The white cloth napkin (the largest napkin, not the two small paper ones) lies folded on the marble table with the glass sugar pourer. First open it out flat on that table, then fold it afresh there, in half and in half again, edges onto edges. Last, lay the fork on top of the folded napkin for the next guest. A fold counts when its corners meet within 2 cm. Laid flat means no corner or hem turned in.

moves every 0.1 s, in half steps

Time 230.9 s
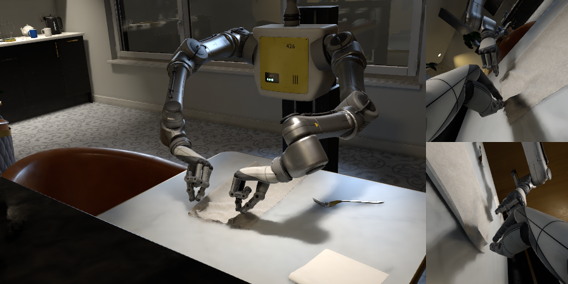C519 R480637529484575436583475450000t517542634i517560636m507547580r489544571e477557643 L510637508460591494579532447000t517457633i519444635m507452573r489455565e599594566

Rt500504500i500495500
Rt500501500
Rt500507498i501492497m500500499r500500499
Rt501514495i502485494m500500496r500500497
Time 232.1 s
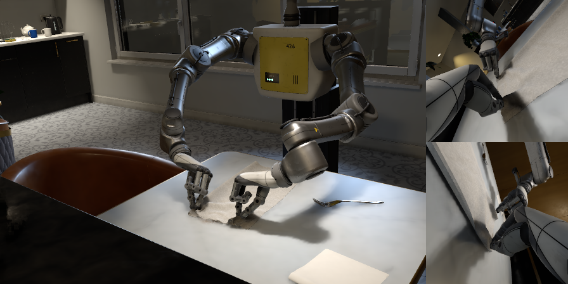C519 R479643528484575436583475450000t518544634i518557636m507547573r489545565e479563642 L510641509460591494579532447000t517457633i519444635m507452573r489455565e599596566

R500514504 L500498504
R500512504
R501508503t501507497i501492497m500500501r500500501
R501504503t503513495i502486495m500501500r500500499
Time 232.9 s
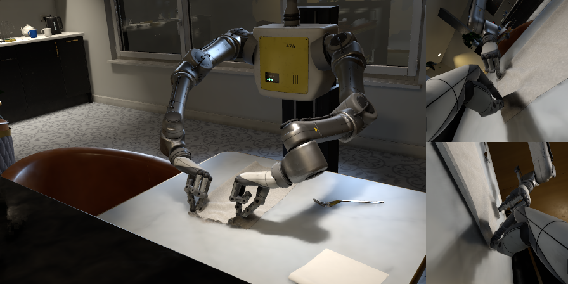C519 R479645528484575436583475450000t518546634i519556636m507548570r489546562e480566642 L510641509460591494579532447000t517457633i519444635m507452573r489455565e599596566

Rt502516494m500501498r500501498 L500500504
Rt502516494m500501498 L500504504
Rt501516494 L500510504
Rt501516494 L499514504t501495499i501507498
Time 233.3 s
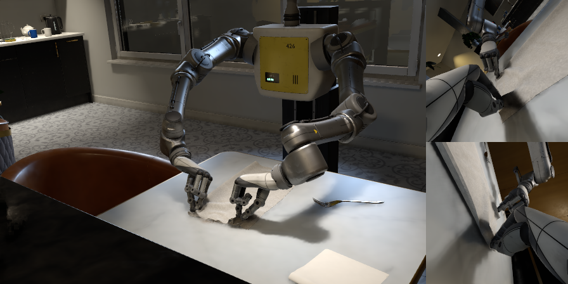C519 R479645528484575436583475450000t518546634i518556636m507549568r489547560e480566642 L510642509459591494579532447000t517457633i519444635m507452573r489455565e599596567

Rt501516494 L501514503t502489497i502513495
Rt501516494 L505510498t504482494i503519492m500500498r500500499
Rt501516494 L510504495i502519492m500500497r500499497
Rt501516494 L512502496m500500497
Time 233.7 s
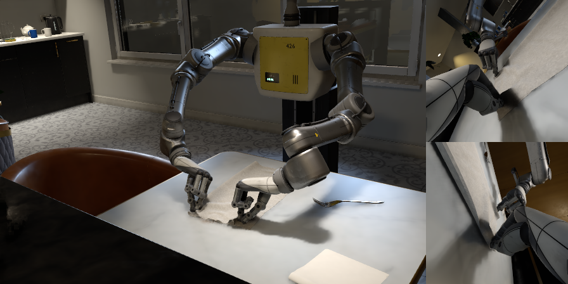C519 R479645528484575436583475450000t518546634i518556636m507549568r489547560e480566642 L511644508459591494579532447000t518455633i518445635m507452571r489454563e597596567

Rt501516494 L515500495m500499497r500499497
Rt501516494 L514502492500500500500t503483494
Rt501516494 L514502492t502482494i504521491
Rt501516494 L513502494t502483494i504521491m500500499
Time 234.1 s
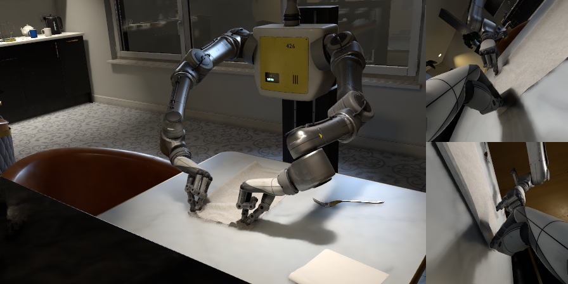C519 R479645528484575435583475450000t518546634i518556636m507549568r489547560e481566642 L514644506459591495579532447000t518454634i518444636m507451568r489454561e597594566

Rt501516494 L512502496t502483494
Rt501516494 L510502497t502483494
Rt501516494 Lt502483494
Rt501516494 Lt502483494
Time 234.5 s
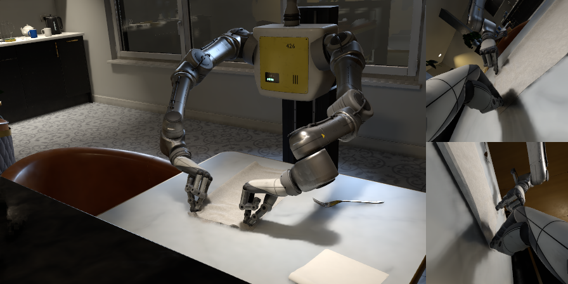C519 R479645528484575435583475450000t518546634i518556636m507549568r489547560e481566642 L515644505459591495579532447000t518454634i518444636m507452568r489454561e596593566

Rt501516494 Lt502483494
Rt501516494 Lt502483493
Rt501516494 Lt502483493r500500499
Rt501516494 Lt502483493
Rt501516494 Lt502484494
Rt501516494 Lt502484494
Rt501516494 Lt502484494
Rt501516494 Lt502483493
Rt501516494 Lt502483493
Rt501516494 Lt502483493
Rt501516494 Lt502484494
Rt501516494 Lt502484494
Rt501516494i503482493 Lt502483494
Rt501516494 L505502504t502483494
Rt501516493 L507502503t502483493
Rt501517493 L510502502t502483493
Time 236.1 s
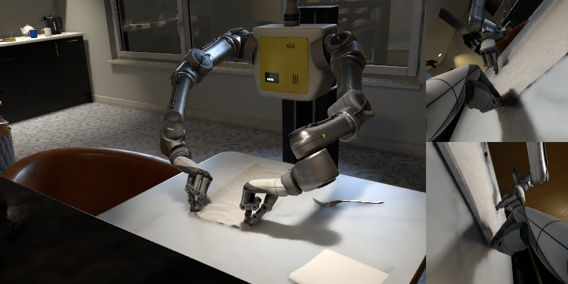C519 R479645528484575436583475450000t518546634i518556636m507549568r489547560e481566642 L515644505459591494579532447000t518454634i518444636m507452568r489454560e596593566

Rt501517493 L511502500t502483493
Rt501517493 L511502500t502483493
Rt501517493 L511502500t502483493
Rt501517493 L510502502t502483494
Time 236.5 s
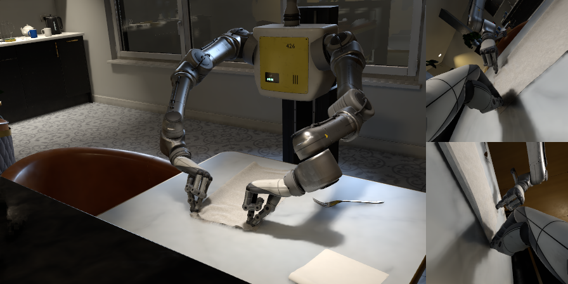C519 R479645528484575435583475450000t518546634i518556636m507549568r489547560e481566642 L517644504459591494579532447000t518454634i518444636m507452568r489454560e597592566

Rt501517493 Lt502484494
Rt501517494 L505498504t502483493
Rt501517494 L505490504t502483493
Rt501517493 L502478505t502483493
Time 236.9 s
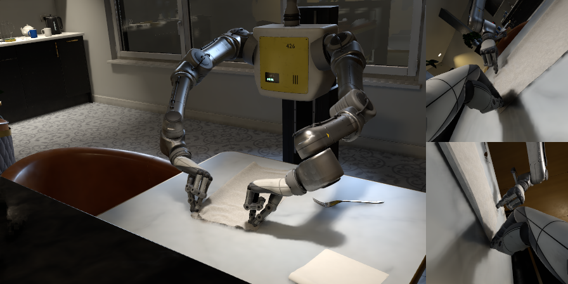C519 R479645528484575436583475450000t518546634i518557636m507549568r489547560e480566642 L518643504459591494579532447000t518455635i518445636m507452568r489454560e598593566

Rt501517493i503481492 L497464507t502482493
Rt501517493 L491456512t502482493
Rt502517493 L484456515t502482493
Rt502517493 L481462516t502487495i502513495
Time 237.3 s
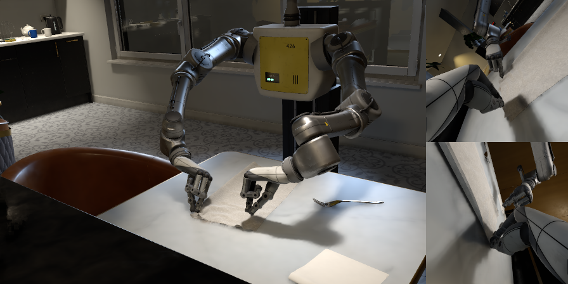C519 R479645528484575436583475450000t518546634i523556636m507549568r489547560e480566642 L515635505459591494579532447000t518455635i518445636m507452568r489454560e601593565

Rt501517493 L487476512t501494498i501506498m500499498r500499499
Rt501517493 Lt501498498i501502499m500500501r500500502
Rt501517493 Li501503499m500501504r500501504
Rt501517493 Lt501496498m500501505r500502504
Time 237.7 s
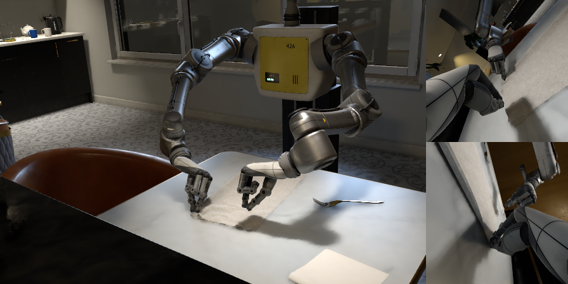C519 R479645528484575435583475450000t518546634i523556636m507549568r489547560e480566642 L514633506459591494579532447000t517457634i518444636m507452570r489454563e601593565

Rt502521491i499478490 Lt501497499m500501504r500501503
R502500505t503526488i500473486 L499500504499500497500t499504500i499495501m500501504r500501503
R502496505t503527487i502471485 L499502504498500495500t497517500i498482501m500500506r500501505
R502490505t503527487 L496502505497500490500t496523500i498474500m500500507r500501506e485484499
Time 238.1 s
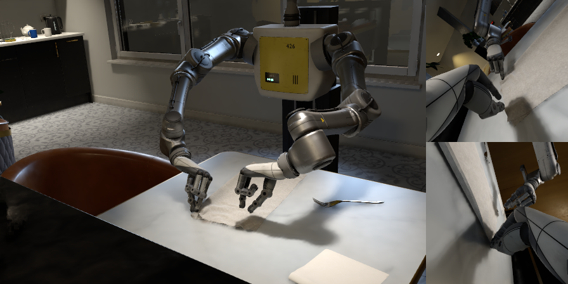C519 R479645528484575436583475450000t518546634i518556636m507549568r489547560e480566642 L514634506462592494580530447008t516467634i517433637m507453576r489456568e601592565

R502484505t503527487 L496502505495498485500t497519500i499480499m500500502
R502478505t503527487 L494502504495498485500m500500502
R503478503t503527487 L493506506495498485500t500503500
R507478503503500503500t503527487 L493506506496498483500i499500500
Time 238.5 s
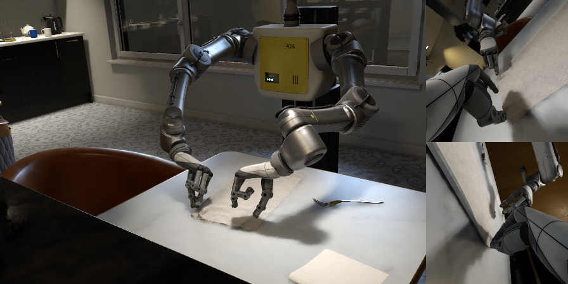C519 R480641527484575436583475450000t518546634i518556636m507549568r489547560e479563642 L513636506472595490583519447029t513481634i516418636m507453580r489456571e599590564

R510478502506500507500t503527487 L493506506496498483500t500499500i500501500
R515478501507500509500t503527487 L495506507495500485500
R515480499507502509500t505523490i505476489m500501499r500501499 L495506507495500485500
R515480499507502509500t503514494i503485494m500501497r500501498 L493504506495498485500t500499500
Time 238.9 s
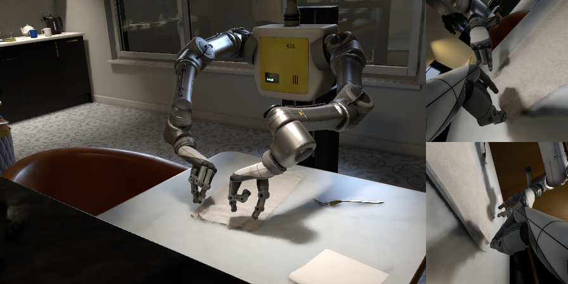C519 R482637527479577440584483449000t518546634i518556636m507549567r489547559e483556640 L512638506483598487585508447028t514480634i516418636m507453580r489456571e595588565

R516482502507502509500t501504498i501494498r500501498 L493504506495498485500
R512484502505502508500t500501498i500497499m500499501r500499500 L496504505496500488500
R507490503504500506500i499498499m500498504r500499503 L498502506497500490500
R503494503503500503500i501498499m500498506r500498505
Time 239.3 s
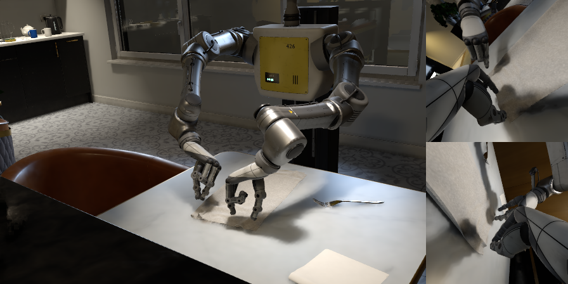C519 R484635527475578443585489448000t517544633i518557636m507548568r489546560e487551639 L512639506491598485585500448027t514479634i516418636m507453580r489456571e592587565

R501496503m500499505
Rr500499503
Ri500497499m500500502
hold
Rr500500501 L502500505
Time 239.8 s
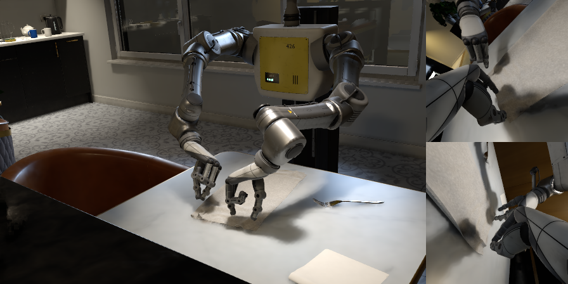C519 R484635526474578443585490448000t518544633i518557636m507547573r489545564e488551638 L512639506491598485585500448027t514479634i516418636m507453580r489456571e592587565

L502506505
L502512507
L502514507
L502512507
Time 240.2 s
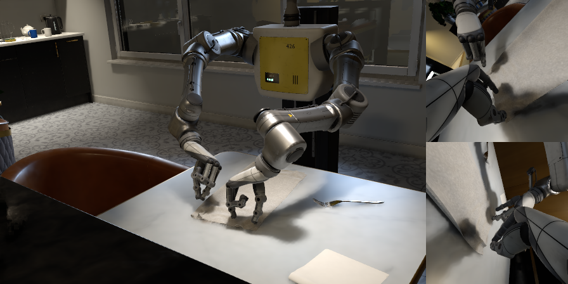C519 R484635526474578443585490448000t518544633i518557636m507547573r489545565e488551638 L512642507491598485585500448027t514479634i516418636m507453580r489456571e592588565

L502506507499500502500
L502502507
hold
hold
L500498504t500501500i500502499
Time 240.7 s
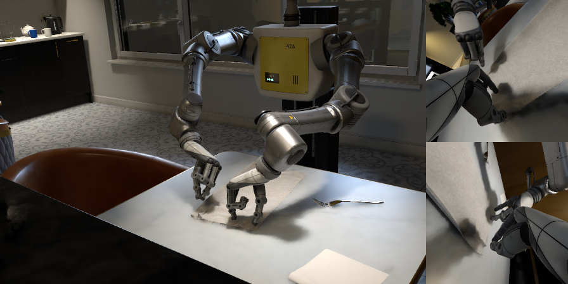C519 R484635526474578443585490448000t518544633i518557636m507547573r489545565e488551638 L512643507490598485585501448027t514479634i516418636m507453580r489456571e593589566

L500506504t501497500i500505499
L500516504t501496500i500505500
L498514506
L498508506t501497500i500504500
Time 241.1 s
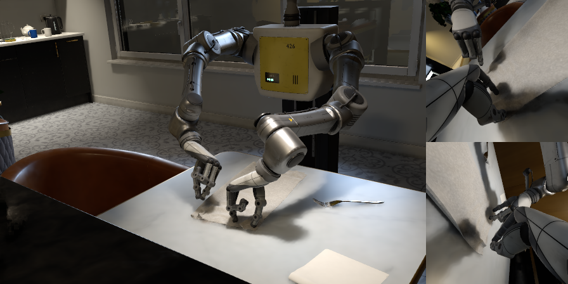C519 R484635527474578443585490448000t518544633i518557636m507547573r489545565e488551638 L512645507490598485585501448022t514477634i516424635m507453580r489456571e591590566

L495510507t501496500i500504500
L495510507i500504500
L495510507t501495500i500504500
L497510507i500503500
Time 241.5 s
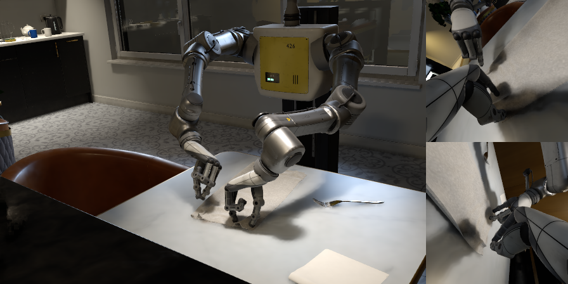C519 R484635527474578443585490448000t518544633i518557636m507547573r489545565e488551638 L511645508490598485585501448020t514477634i517428635m507453580r489456571e590590566

L495510507t501494500i500503500
L495510509i500503501
L495510509t501493500i500503501
L495508509t501492499i500504500
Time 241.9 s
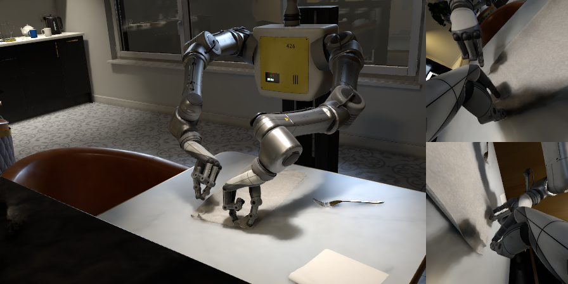C519 R484635527474578443585490448000t518544633i518557636m507547573r489545565e488551638 L509645508490598485585500448016t514475635i517434635m507453580r489456571e590590566

L497508507t501493499i500504500
L496506509t501493499i500504500
Lt501494500i500504501
Lt501496500i501503500
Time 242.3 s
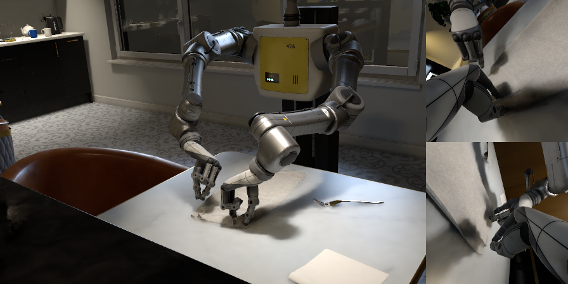C519 R484635527474578443585490448000t518544633i518557636m507547573r489545565e488551638 L508645509490598485585501448006t515469634i517440635m507453580r489456571e590590567

L503504503t501496500i501504500
Lt501495500i501505500
hold
Lt501495500i501506498
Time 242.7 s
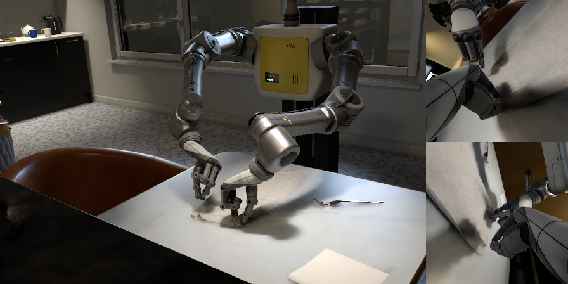C519 R484635527474578443585490448000t518544633i518557636m507547573r489545565e488551638 L508645509489598485585501448000t516464634i518442636m507453580r489456571e590590567

Lt501495500i501506498
hold
Lt501495500
Lt501494500
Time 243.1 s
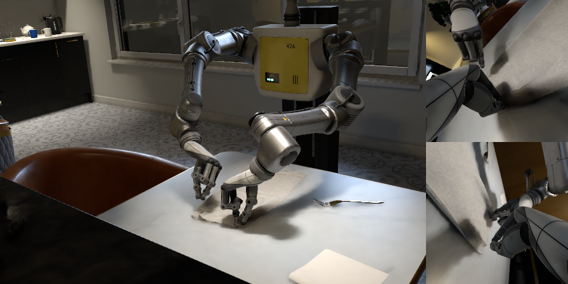C519 R484635526474578443585490448000t518544633i518557636m507547573r489545565e488551638 L508644509490598485585501448000t517461635i518445635m507453580r489456571e590590567

L502502505t501494500
L502500505t500498499
L500494504t501495499i499500500
L500488504t502484495i502511496m500500499r500500499
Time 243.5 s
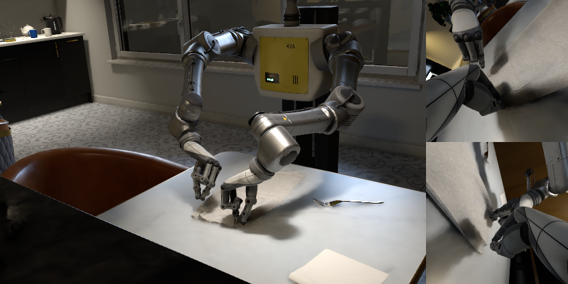C519 R484635526474578443585490448000t518544633i518557636m507547573r489545565e488551638 L508644509490598485585501448000t517460635i518444636m507453580r489456571e590590567

L502480507t503473490i504521490m500500496r500500497
L503474510t503476491i504521491
L505470510t502484495i502514495m500500497r500500497
L506470511t502484494m500500497r500500497
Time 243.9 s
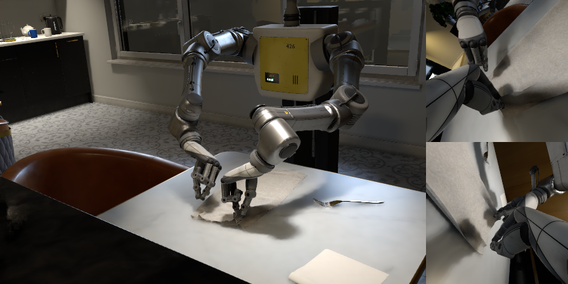C519 R484635526474578443585490448000t518544633i518557636m507547573r489545565e488551638 L509639510490598485585501448000t517459635i518444636m507453575r489456567e592589566

L505476510t502483494m500500497r500500497
L503482508t502482494m500500497r500499497
Lt502482494m500500497r500499497
Lt502482494m500500497r500499497
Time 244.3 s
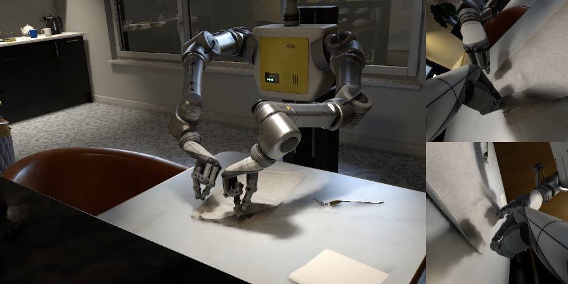C519 R484635526474578443585490448000t518544633i518557636m507547573r489545565e488551638 L509637510490598485585501448000t517459635i518445636m507453571r489455563e594589565

Lt502482494m500500497r500499497
Lt502482494m500499497
Lt502482494r500499499
Lt502482494
Lt502482494
R500498504 Lt502482494
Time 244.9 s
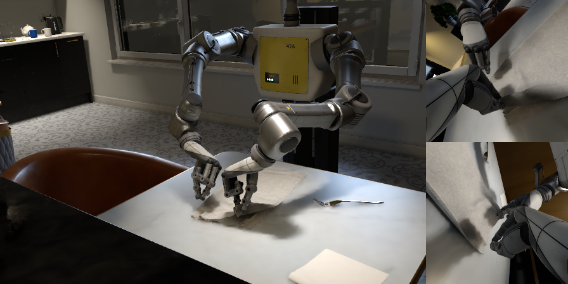C519 R484635526474578443585490448000t518544633i518557636m507547573r489545565e488551638 L509637510490598485585501448000t517459635i518445636m507452568r489454560e594589565

R502502501496500499500 L501500503t502482494
R504508495494500498500 L503504499502500501500t502482494
R506514490491500495500 L504510495t502482494
R507520488490498494500 L504512495501500503500t502482494
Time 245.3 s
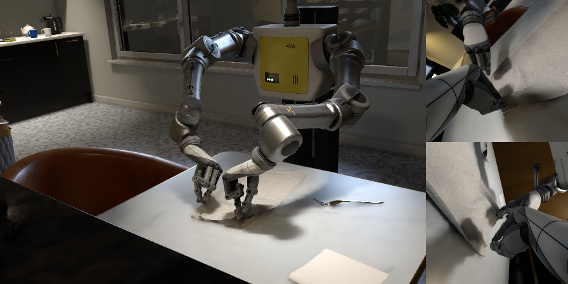C519 R485637524476576440584485448000t518544633i518557636m507547573r489545565e488555638 L510638509489598486585502448000t517459635i518445636m507452568r489454560e593589565

R506520490491498495500 L503514497t502482494
R504518495493500495500 L500512500501500503500t502482494
R504514500 L499510504t502482494
R500514504 L495508507t502482494
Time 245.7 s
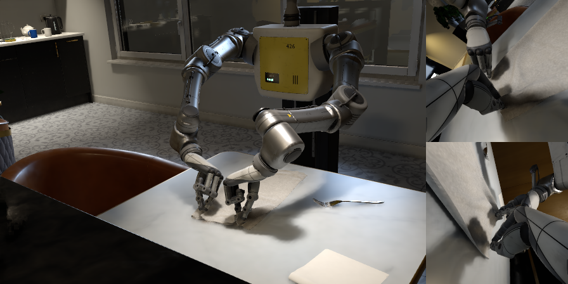C519 R486642522479575437584481449000t518544633i518557636m507547573r489545565e489563638 L509641509488598487585504448000t517459635i518445636m507452568r489454560e591589566

R502514505 L495508507t502482494
R500514504 L495508507499500502500t502482494
R500514504 L497508507t502482494
R500510506t502510496i502489496m500500501 L497506507t502482494
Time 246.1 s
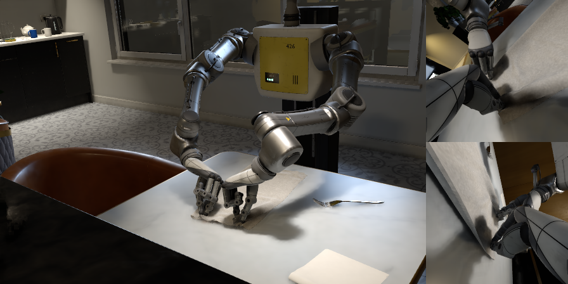C519 R486645522479575437584481449000t518544633i519557636m507547573r489545565e490567638 L508644509487598487585504448000t517459635i518445636m507452568r489454560e591590566

R502506507t504521492i504479491m499500500 L498504506t502482494
R502506507t506527488i505473486m500501498r500500498 L498502506500502500500t502482494
Rm500500497r500501497 Lt502482494
Ri506473486m500500497 Lt502482494
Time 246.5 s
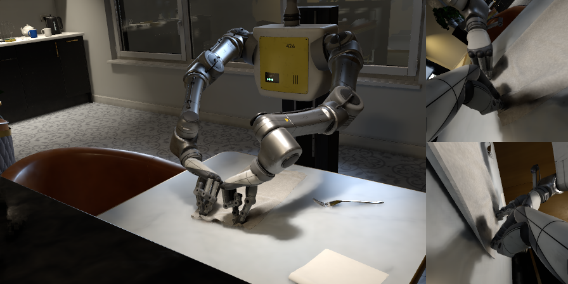C519 R485645522478574437584481449000t518546633i518556635m507548571r489546563e490568638 L508644510487598487585504447000t517459635i518445636m507452568r489454560e589590567

R504506506m500500497r500501498 Lt502482494
Rr500501498 Lt502482494
Rm500501498 L501498503t502484495i502512496
Rt503527488i506472486 L504498501501500503500t500496497i500500499m500501504r500501503
Rt503527488 L506498500t498512499i498481501m500501509r501503507
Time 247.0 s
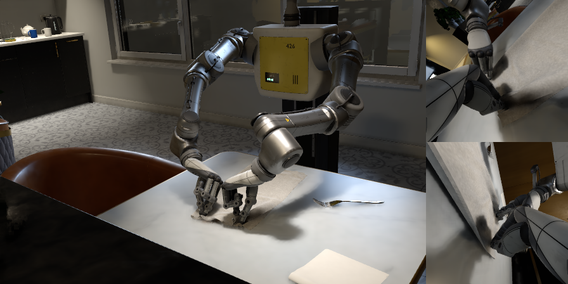C519 R485645522478574437584481449000t518547633i518556636m507549568r489547560e490568638 L508644509486598488585506447000t517460635i518445636m507453570r489454562e589590567

Rt503527489 L507500498t497519499i498474501m499499509r500502507
Rt503527488 L507498498t497519500i498474500m499500507r500501506
Rt503527488 L507498498t498512500i499489499m500500502r500500505
Rt503526487 L509498499i500498499m500500502
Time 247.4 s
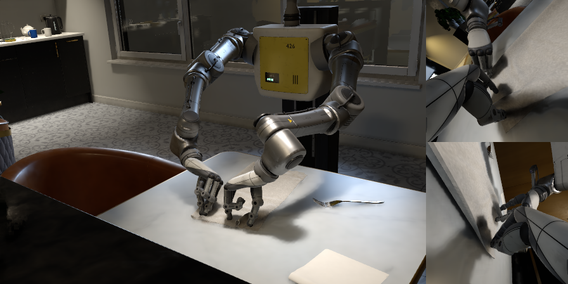C519 R485645522478574437584481449000t518547634i518557636m507549568r489547560e490568638 L510644508486598488585506447027t514479634i516418636m507452578r489456571e590590567

Rt503526487 L507498498t500502500m500500502
Rt503526487 L507498498
Rt503526487 L507498498
Rt503526488 L509498499t500499500
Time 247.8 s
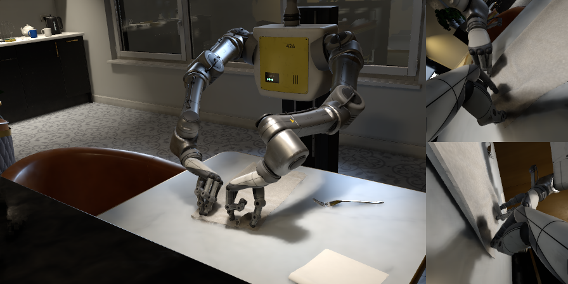C519 R485645522478574437584482449000t518547634i518557636m507549568r489547560e490568638 L511644507486598488585506447028t514480634i517419636m507453580r489456572e590589566

Rt503526488 L509498499
Rt503526488 L506498500
Rt503526487 L506498500
Rt503527487 L506498500
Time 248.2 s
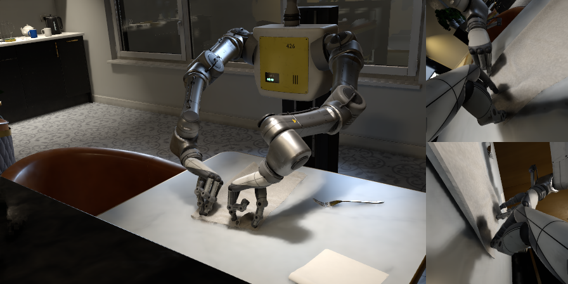C519 R485645522478574437584482449000t518547634i518557636m507549568r489547560e490568638 L512644507486598488585506447027t514479634i517419636m507453580r489456572e590589566

Rt503526487 L506500500
Rt503526488 L504496500
Rt503526488 L504490501t500501500
Rt503526488 L501480503
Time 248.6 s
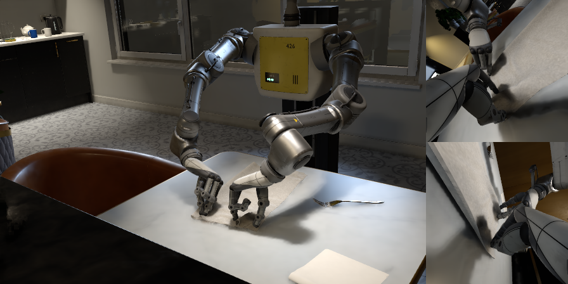C519 R485645522478574437584481449000t518547634i518557636m507549568r489547560e490568638 L513643506486598488585506447027t514479634i517419636m507453580r489456572e591589566

Rt503526487 L500468504e505480493
Rt503526487 L500460506e505480491
Rt503526487 L496458509
Rt503526488 L495466509
